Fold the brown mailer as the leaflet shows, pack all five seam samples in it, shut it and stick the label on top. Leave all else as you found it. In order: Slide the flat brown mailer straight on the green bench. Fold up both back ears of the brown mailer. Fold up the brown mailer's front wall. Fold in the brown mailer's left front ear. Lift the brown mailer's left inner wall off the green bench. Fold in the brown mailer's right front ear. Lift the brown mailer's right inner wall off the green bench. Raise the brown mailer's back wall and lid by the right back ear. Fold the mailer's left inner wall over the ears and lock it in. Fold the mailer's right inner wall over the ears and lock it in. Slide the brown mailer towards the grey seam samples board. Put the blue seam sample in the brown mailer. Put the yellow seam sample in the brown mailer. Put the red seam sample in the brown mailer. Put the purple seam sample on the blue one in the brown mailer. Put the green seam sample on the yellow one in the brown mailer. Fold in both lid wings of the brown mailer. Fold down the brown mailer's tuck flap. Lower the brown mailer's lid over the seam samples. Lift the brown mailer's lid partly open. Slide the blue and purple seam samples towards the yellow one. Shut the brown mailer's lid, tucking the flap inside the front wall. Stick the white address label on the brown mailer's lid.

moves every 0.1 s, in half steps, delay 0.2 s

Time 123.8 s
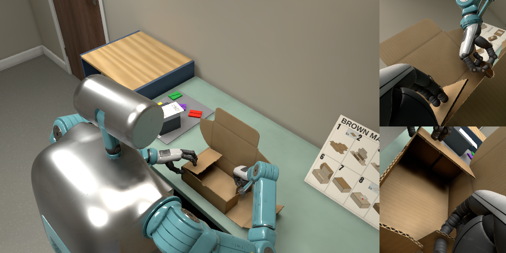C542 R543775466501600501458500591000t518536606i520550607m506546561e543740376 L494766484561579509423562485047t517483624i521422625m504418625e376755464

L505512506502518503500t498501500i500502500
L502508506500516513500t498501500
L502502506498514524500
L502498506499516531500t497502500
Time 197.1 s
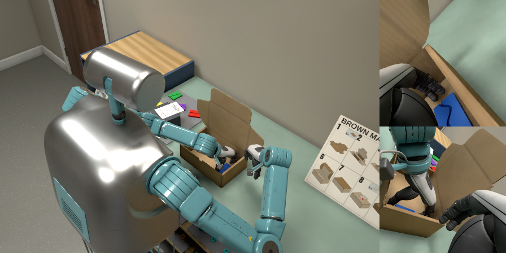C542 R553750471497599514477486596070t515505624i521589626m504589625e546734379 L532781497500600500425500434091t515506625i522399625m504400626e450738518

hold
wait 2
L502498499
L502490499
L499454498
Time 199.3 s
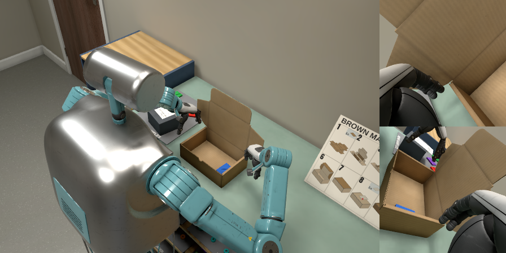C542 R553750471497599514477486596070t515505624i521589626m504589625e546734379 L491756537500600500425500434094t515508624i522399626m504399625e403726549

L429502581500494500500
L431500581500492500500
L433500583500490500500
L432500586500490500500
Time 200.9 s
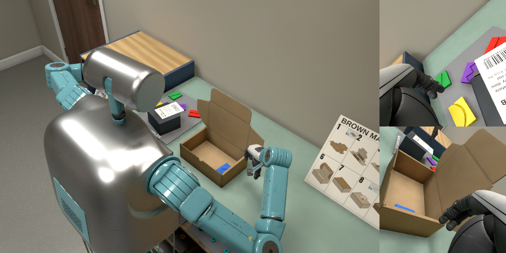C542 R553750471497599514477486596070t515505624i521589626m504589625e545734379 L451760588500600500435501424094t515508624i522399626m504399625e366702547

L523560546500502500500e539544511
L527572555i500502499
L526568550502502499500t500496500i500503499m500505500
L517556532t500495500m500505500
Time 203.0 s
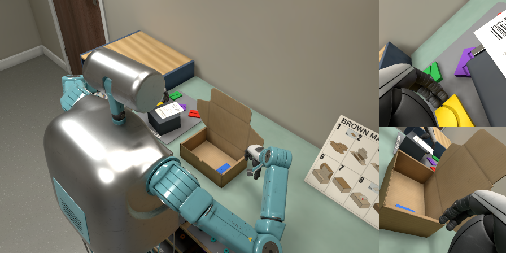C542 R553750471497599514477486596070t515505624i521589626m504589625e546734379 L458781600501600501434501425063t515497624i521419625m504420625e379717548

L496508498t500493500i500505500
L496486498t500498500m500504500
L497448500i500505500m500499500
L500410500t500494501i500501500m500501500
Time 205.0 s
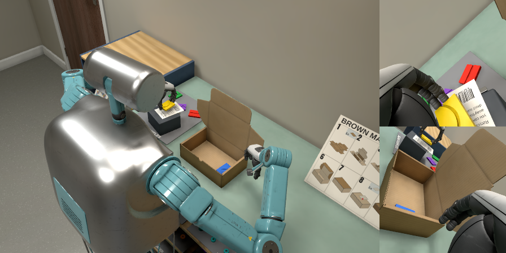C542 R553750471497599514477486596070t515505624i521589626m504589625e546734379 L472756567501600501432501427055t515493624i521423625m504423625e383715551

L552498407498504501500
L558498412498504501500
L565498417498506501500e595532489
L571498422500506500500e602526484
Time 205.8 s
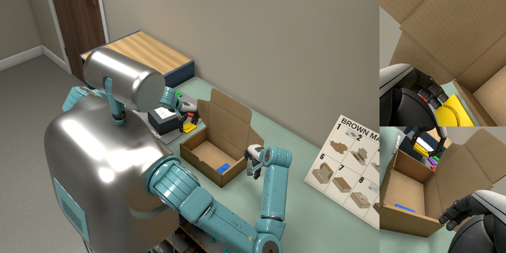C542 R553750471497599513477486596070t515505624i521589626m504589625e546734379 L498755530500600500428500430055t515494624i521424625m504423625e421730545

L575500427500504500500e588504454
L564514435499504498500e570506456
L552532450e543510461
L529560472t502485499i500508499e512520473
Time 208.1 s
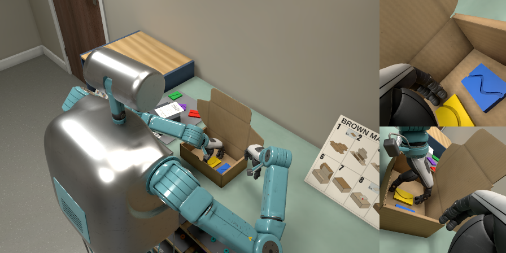C542 R553750471497599514477486596070t515505624i521589626m504589625e546734379 L520782508500600500425500434079t515502624i522407625m504409625e437740528

L500498500t500497500i500502500m500501500
hold
L502498499i500501500m500503501
L502492499
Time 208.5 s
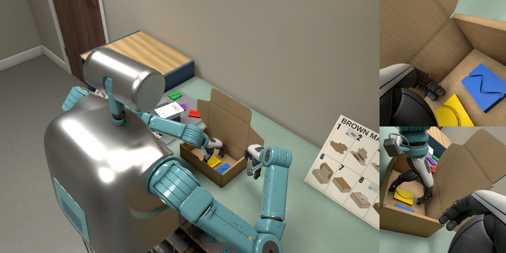C542 R553750471497599514477486596070t515505624i521589626m504589625e546734379 L520782508500600500425499434077t515499624i521408625m504406625e437740528

L499458498m500501500e510484510
L497422500e516474518
L496406501e521468517
L491406505e519468518
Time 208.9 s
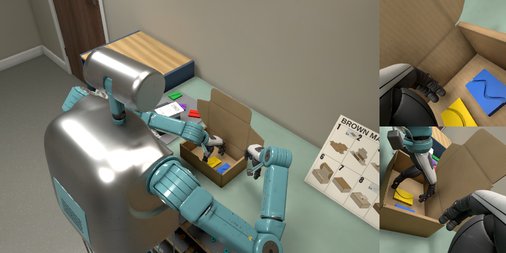C542 R553750471497599514477486596070t515505624i521589626m504589625e546734379 L520773508500600500425500434076t515499624i521408625m504408625e439737530

L475426520
L458454540
L441478561
L431494571
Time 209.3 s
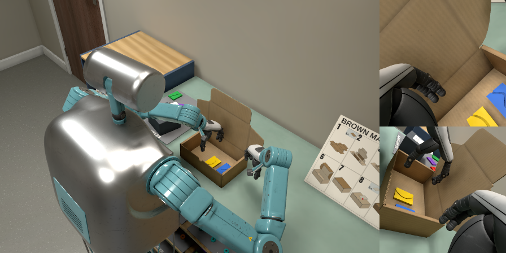C542 R553750471497599514477486596070t515505624i521589626m504589625e546734379 L515757513500600500425500434076t515499624i521408625m504408625e438732536

L425500573e404488546
L426500575e402480543
L426500575e399478536
L426500575500498500500e397474527
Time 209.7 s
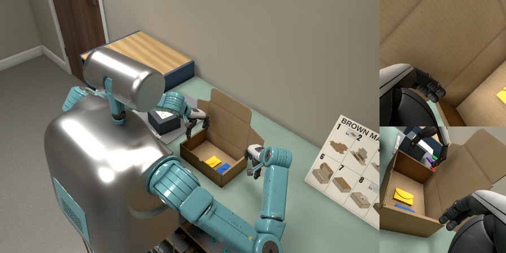C542 R553750471497599514477486596070t515505624i521589626m504589625e546734379 L499756528500600500425500434076t515499624i521408625m504408625e419729546

L435500573500496500500
L450500572500492500500
L476500567500484500500
L501500563501476502500
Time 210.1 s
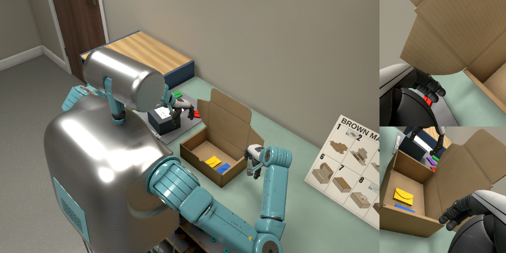C542 R553750471497599514477486596070t515505624i521589626m504589625e545734379 L485756544500600500427500432076t515499624i521408625m504408625e399724550

L521502560501468502500
L533502555502464499500
L536500556502464499500
L536500556503464500500
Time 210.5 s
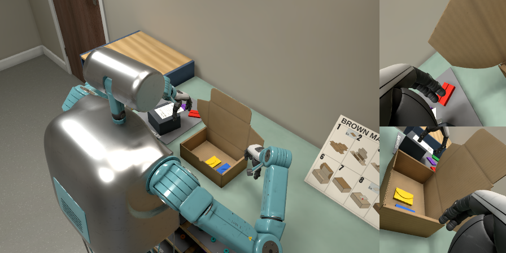C542 R553750471497599514477486596070t515505624i521589626m504589625e546734379 L488756557500600500443500418076t515499624i521408625m504408625e404724550

L536500556503464500500
L537504555502464499500e559494497
L532516554502472499500
L524526550500480500500
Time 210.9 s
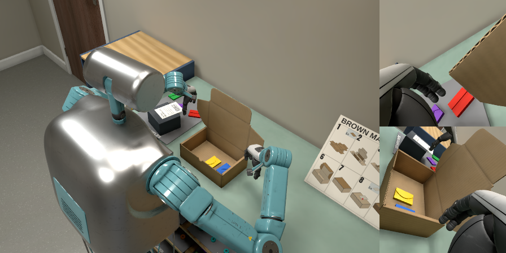C542 R553750471497599513477486596070t515505624i521589626m504589625e546734379 L496757569500600500467500405076t515499624i521408625m504408625e416724549

L513520530
L505508509502496499500
hold
hold
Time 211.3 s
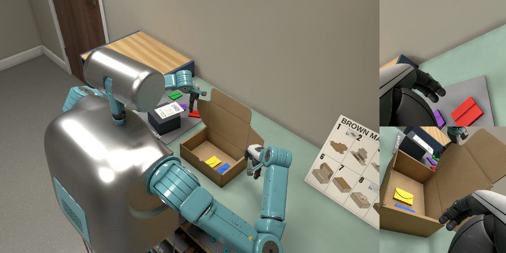C542 R553750471497599514477486596070t515505624i521589626m504589625e546734379 L499760576500600500477500403076t515499624i521408625m504408625e421724548

L508504527t500497500i500503500m500503500
L514512550t500495500i500505500m500505500
L512530549500498500500t500495500m500505500
L507550532t500495500i500505500m500505500
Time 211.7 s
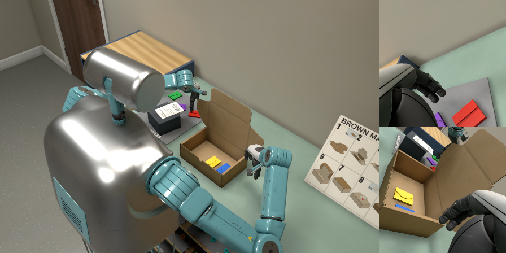C542 R553750471497599514477486596070t515505624i521589626m504589625e546734379 L501761582500600500477500403071t515497624i521410625m504410625e423724548

L504570515t500495500i500505500m500505500
L501578504t500495500i500505500m500505500
L497568500t500495500i500505500m500505500
L499548498t500495500i500505500m500505500
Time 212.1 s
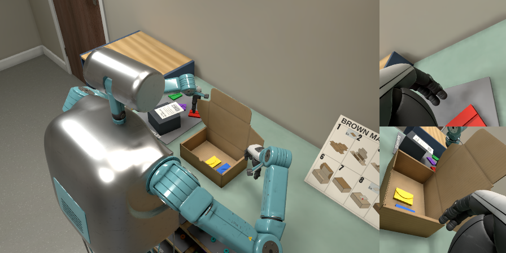C542 R553750471497599514477486596070t515505624i521589626m504589625e546734379 L502775586500600500478500403059t515491624i521416625m504416625e424727545

L500526500t500496500i500505500m500505500
Lt500496500i500505500m500505500
Li500505500m500505500
Lt501495500i500505500m500505500
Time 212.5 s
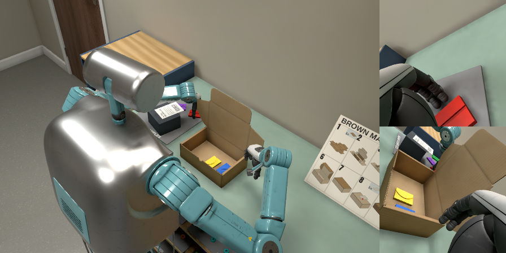C542 R553750471497599514477486596070t515505624i521589626m504589625e546734379 L502781586500600501478501403051t515488624i521421625m504422625e425729544

Li500505500m500505500
Lt501495500i500505500m500505500
Lt500495500i500505500m500505500
Lt500495500i500505500m500505500
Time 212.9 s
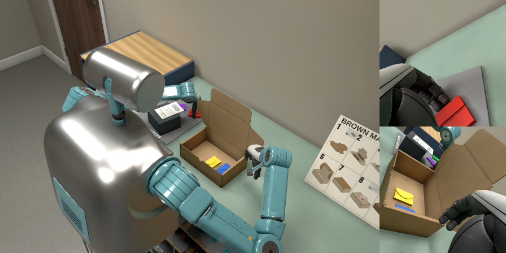C542 R553750471497599514477486596070t515505624i521589626m504589625e546734379 L502781586501600501478501403044t515486624i521425626m504428625e425729544

Lt500499500i500506500m500499500
Li500506500
L499510498i500506500
Lt500497500i500502500m500501500
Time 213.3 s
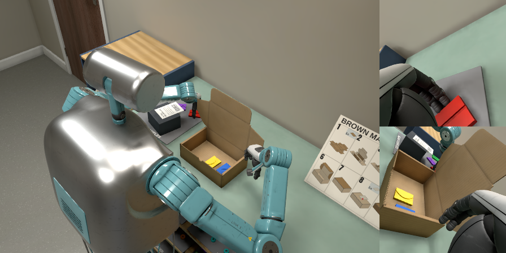C542 R553750471497599514477486596070t515505624i521589626m504589625e546734379 L502780586501600501478501403043t515487625i521429626m504429625e425729544

Lt501491499i500505498m500503499
L498508497t501486499i500508498m500505499
L498496497t501484498i500510498
L497478500i500509498m500504499e496486511
L498444501i500510498m500505499
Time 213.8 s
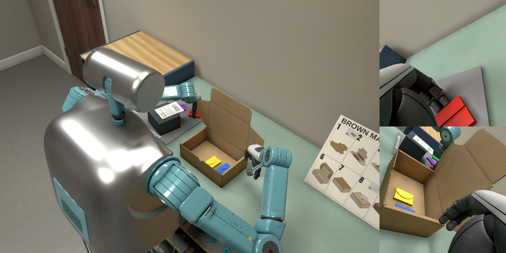C542 R553750471497599514477486596070t515505624i521589626m504589625e546734379 L502781586500600501478501403040t515485624i521430625m504430625e425730544

L500416500
L502406499
L501410502
L500444500
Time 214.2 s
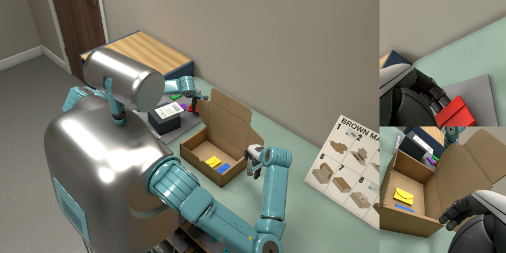C542 R553750471497599514477486596070t515505624i521589626m504589625e546734379 L502767586500600501478501403039t515485624i521431626m504430625e424724548

hold
L500500500
hold
hold
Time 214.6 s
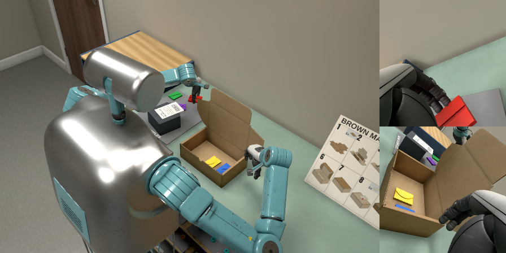C542 R553750471497599514477486596070t515505624i521589626m504589625e546734379 L502758586500600501478501403039t515485624i521431626m504430625e424721549

hold
L481498462500510500500
L461496424500520500500e439512507
L450496410500524500500e432510507
L451496411498524501500
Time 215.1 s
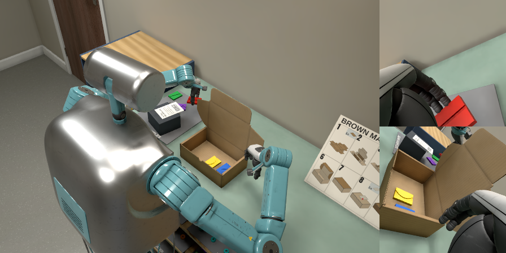C542 R553750471497599514477486596070t515505624i521589626m504589625e546734379 L498757578500600501471501404039t515485624i521431626m504430625e418723550

L453498410498524501500
L454496412498526501500
L461496411498526501500
L475498413497524502500
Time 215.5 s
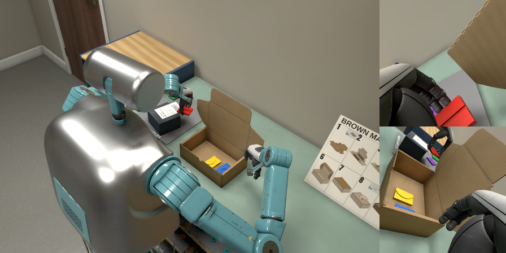C542 R553750471497599514477486596070t515505624i521589626m504589625e546734379 L488756559501600501454501411039t515485624i521431626m504430625e406725550

L505498418497522502500t502485498
L531498423498520501500e545512493
L555498427500520500500e567512488
L567498430500520500500e579512481
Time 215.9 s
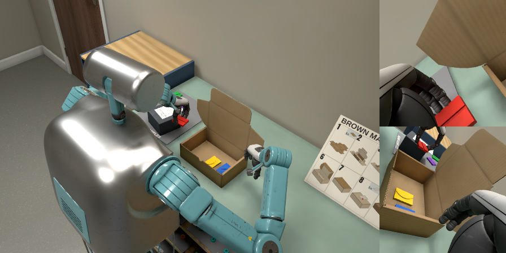C542 R553750471497599514477486596070t515505624i521589626m504589625e546734379 L488756541500600500439500420039t515485625i521431626m504430625e408728548

L573498431498520501500
L570502433498520501500
L557518446500516500500
L541540461500510500500
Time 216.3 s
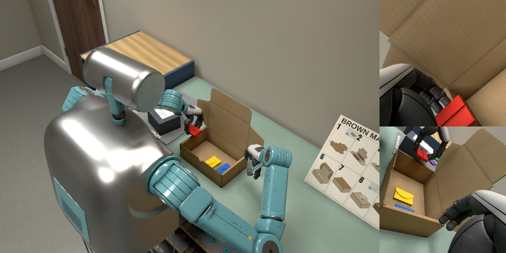C542 R553750471497599513477486596070t515505624i521589626m504589625e546734379 L503756526499600500428499430039t515485625i521431626m504430625e425730543

L521566478499506498500
L507582492
L500584500e476524488
L498576501e480518490
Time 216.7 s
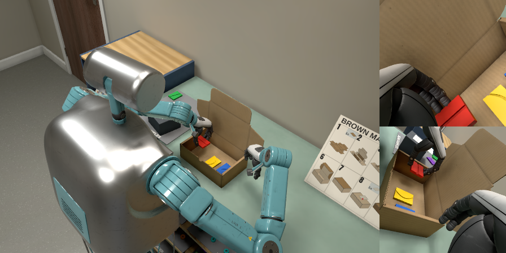C542 R553750471497599514477486596070t515505624i521589626m504589625e546734379 L509769520499600500425499434039t515485625i521431626m504430625e427735538

L498556501e485516491
L498536501e492512493
L498518501
hold
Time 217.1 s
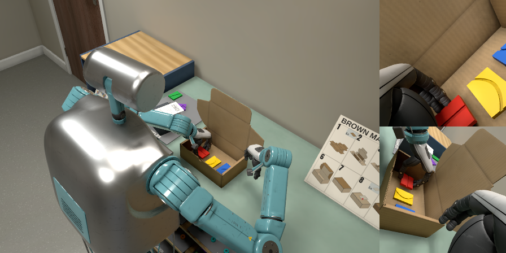C542 R553750471497599514477486596070t515505624i521589626m504589625e546734379 L509781520500600500425499434039t515485625i521431626m504430625e424739536

L500502500
hold
Lt501489499i499507499m500504499
Lt500496500i500502500m500501500
L500500500t500501500i500499500m500499500
Lt500501500i500498500m500498500
Lt500501500i500497500m500498500
Lt500502500i500497500m500497500
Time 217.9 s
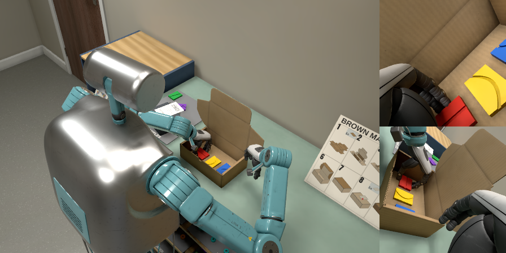C542 R553750471497599514477486596070t515505624i521589626m504589625e546734379 L509782520500600500425500434043t515487625i521430626m504429625e424739536

Lt500505500i500492500m500493500
Lt500509499i500483499m500487499
Lt500513500i500476499m500483500
Lt500515500i500473497m500482500
Lt500515499i500486500m500482500
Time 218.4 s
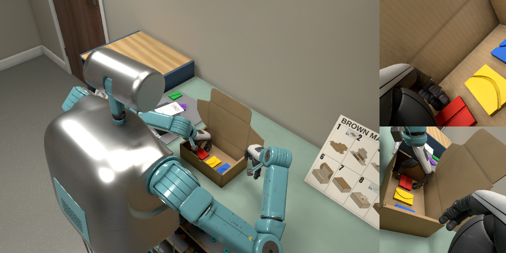C542 R553750471497599514477486596070t515505624i521589626m504589625e546734379 L509782520500600500425500434060t515493624i521418626m504419625e424739536

Lt500509499m500485500
Lt500502499i500500501m501489499
Lt500499501m500497500
Lm500501500
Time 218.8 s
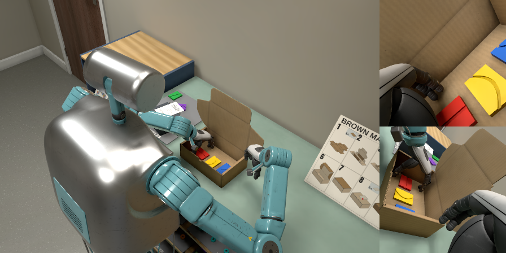C542 R553750471497599514477486596070t515505624i521589626m504589625e546734379 L509782520500600500425500434096t515510624i521398625m504398625e424739536

Lm500503500
hold
L502498499
L502492499
L499458498
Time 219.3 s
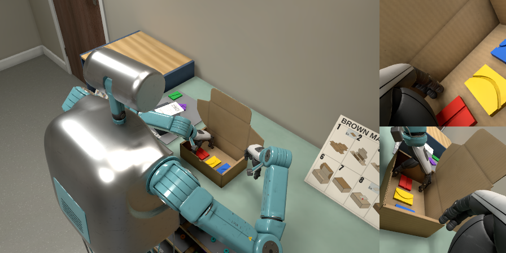C542 R553750471497599514477486596070t515505624i521589626m504589625e546734379 L509782520500600500425500434094t515508624i521398625m504398625e424739536

L497422500
L496404501
L491406505e519464521
L473428521e494466528
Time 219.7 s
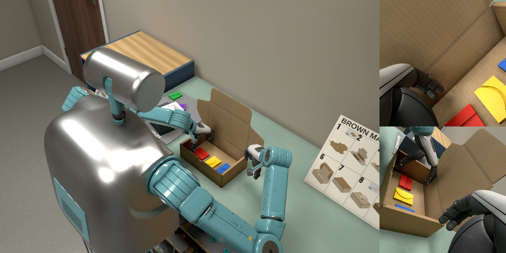C542 R553750471497599514477486596070t515505624i521589626m504589625e546734379 L508768520500600500425500434094t515508624i521398625m504399625e426735539

L456454542e460474533
L440478559e430480534
L430492570e407478534
L426500575e397472527
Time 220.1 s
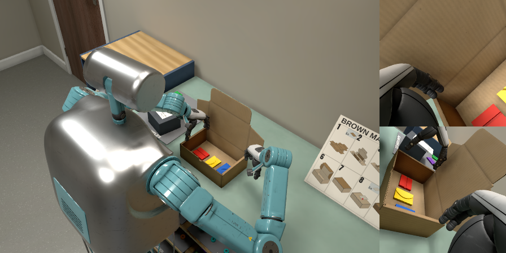C542 R553750471497599514477486596070t515505624i521589626m504589625e546734379 L500756528500600500425500434094t515508624i521398625m504399625e419729546

L429500575500502500500e395466521
L439500575500508500500e403460515
L452500575500514500500e415458511
L468500576500524500500e432456507
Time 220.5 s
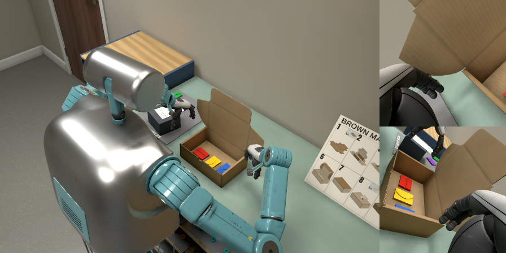C542 R553750471497599514477486596070t515505624i521589626m504589625e545734379 L485756544500600500423500436094t515508624i521398625m504399625e397722550

L479500574500532500500
L488498575500534500500
L489498577502534499500
L489498577502536499500
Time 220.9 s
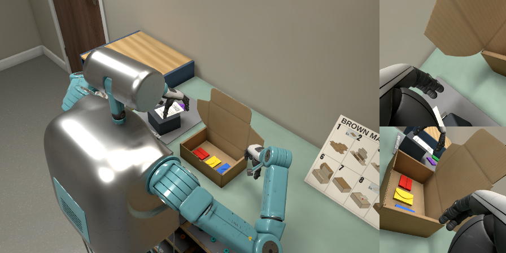C542 R553750471497599514477486596070t515505624i521589626m504589625e545734379 L479756560500600499411499454094t515508624i521398625m504399625e385714552

L488498575502536499500
L489498574500536500500
L490498576500538500500
L490500576502538499500
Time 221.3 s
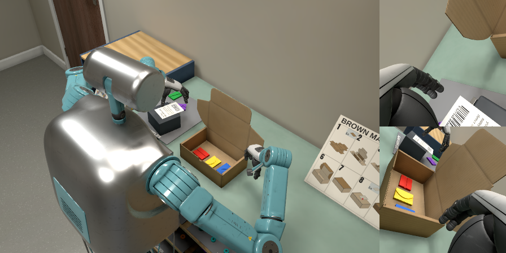C542 R553750471497599514477486596070t515505624i521589626m504589625e545734379 L477756577500600500402500479094t515508624i521398625m504399625e384710553

L492502572502536499500
L501514557502530499500
L512526539502520499500
L510522520501510502500
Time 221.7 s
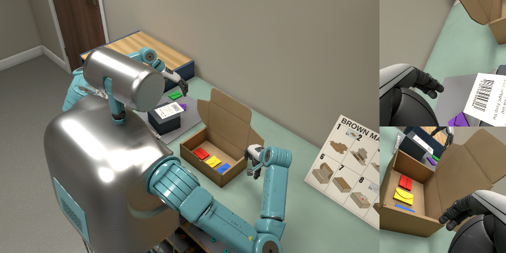C542 R553750471497599514477486596070t515505624i521589626m504589625e545734379 L476757592501600500400501505094t515508624i521398625m504399625e394711555

L505506506501504502500
hold
L500500500
L501506502t500496500i500504500m500503500
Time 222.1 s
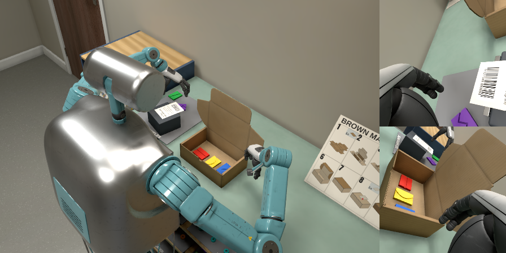C542 R553750471497599514477486596070t515505624i521589626m504589625e545734379 L477759594501600500400501510094t515508624i521398625m504399625e399712555

L511530507500498500500t500494500i500506500m500506500
L518554514t500494500i500506500
L523566517500498500500t500494500i500506500m500506500
L522564516t500494500i500506500m500505500
